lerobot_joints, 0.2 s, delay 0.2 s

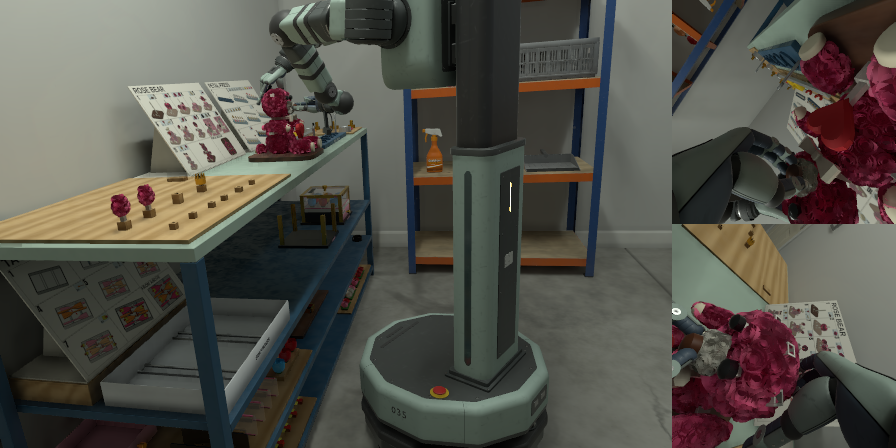R joints 106 -1 35 39 1 -46 -80, 683 -2 966, 24 -4 -97, 18 98 1, 60, tips 12 -10 103, 13 89 104, 5 37 63, -8 34 55. L joints 98 -2 40 98 -20 89 -150, 579 -21 943, 87 49 1, -49 87 -1, 13, tips 14 -25 104, 20 -51 105, 4 -51 105, -8 -37 47. Torso joints 712. Base. Camera -654 1120 1026, 66 -69 -28, -73 -68 -7
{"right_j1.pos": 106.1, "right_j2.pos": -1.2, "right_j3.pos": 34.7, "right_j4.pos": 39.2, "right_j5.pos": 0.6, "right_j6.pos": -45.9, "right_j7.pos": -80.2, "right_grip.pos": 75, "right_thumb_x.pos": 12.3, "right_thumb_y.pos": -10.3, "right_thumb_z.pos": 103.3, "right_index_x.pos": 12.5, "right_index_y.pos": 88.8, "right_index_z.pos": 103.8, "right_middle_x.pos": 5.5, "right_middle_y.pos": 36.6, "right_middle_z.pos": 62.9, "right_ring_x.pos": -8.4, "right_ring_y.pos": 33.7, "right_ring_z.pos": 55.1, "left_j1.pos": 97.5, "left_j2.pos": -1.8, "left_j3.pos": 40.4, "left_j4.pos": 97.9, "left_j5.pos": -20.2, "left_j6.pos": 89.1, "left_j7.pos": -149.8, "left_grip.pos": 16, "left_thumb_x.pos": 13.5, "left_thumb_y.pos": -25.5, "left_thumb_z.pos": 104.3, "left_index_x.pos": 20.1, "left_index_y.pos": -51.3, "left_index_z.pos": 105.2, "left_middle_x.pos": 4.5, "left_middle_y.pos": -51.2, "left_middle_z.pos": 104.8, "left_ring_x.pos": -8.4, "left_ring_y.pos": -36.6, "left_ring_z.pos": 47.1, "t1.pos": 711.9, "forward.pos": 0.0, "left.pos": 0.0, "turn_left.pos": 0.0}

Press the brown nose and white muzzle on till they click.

{"right_j1.pos": 106.2, "right_j2.pos": -1.1, "right_j3.pos": 34.8, "right_j4.pos": 39.2, "right_j5.pos": 0.6, "right_j6.pos": -45.9, "right_j7.pos": -80.2, "right_grip.pos": 75, "right_thumb_x.pos": 12.3, "right_thumb_y.pos": -10.5, "right_thumb_z.pos": 103.4, "right_index_x.pos": 12.4, "right_index_y.pos": 88.1, "right_index_z.pos": 103.8, "right_middle_x.pos": 5.5, "right_middle_y.pos": 36.6, "right_middle_z.pos": 63.1, "right_ring_x.pos": -8.5, "right_ring_y.pos": 33.8, "right_ring_z.pos": 54.5, "left_j1.pos": 97.4, "left_j2.pos": -2.0, "left_j3.pos": 40.7, "left_j4.pos": 98.1, "left_j5.pos": -20.1, "left_j6.pos": 89.5, "left_j7.pos": -149.9, "left_grip.pos": 0, "left_thumb_x.pos": 13.7, "left_thumb_y.pos": -35.2, "left_thumb_z.pos": 102.4, "left_index_x.pos": 19.3, "left_index_y.pos": -46.8, "left_index_z.pos": 104.2, "left_middle_x.pos": 4.5, "left_middle_y.pos": -45.7, "left_middle_z.pos": 102.8, "left_ring_x.pos": -8.4, "left_ring_y.pos": -36.6, "left_ring_z.pos": 47.0, "t1.pos": 711.9, "forward.pos": 0.0, "left.pos": 0.0, "turn_left.pos": 0.0}
